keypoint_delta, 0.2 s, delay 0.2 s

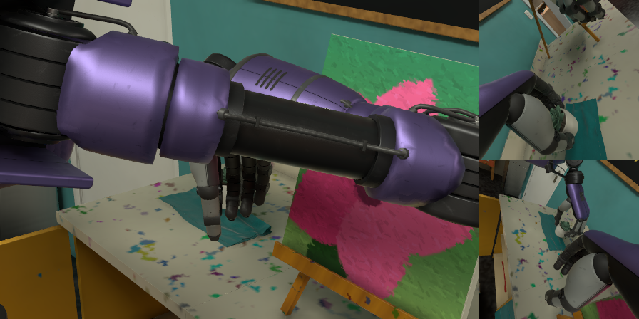R -54 635 1363, -1 100 0, 14 0 99, 61, tips 26 38 218, 37 125 219, 7 125 220, -22 126 212, -48 130 191. L -41 715 1716, 11 99 11, -87 5 49, 71, tips 27 -32 218, 37 -126 219, 7 -132 220, -21 -124 213, -47 -150 193. Camera 824, -1 36 93, 100 2 0

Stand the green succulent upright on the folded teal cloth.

R500500500501500504500500496t500500500m500500500 L456522545507497494482502509t501479497i499511499m500509498r500500500l499494498
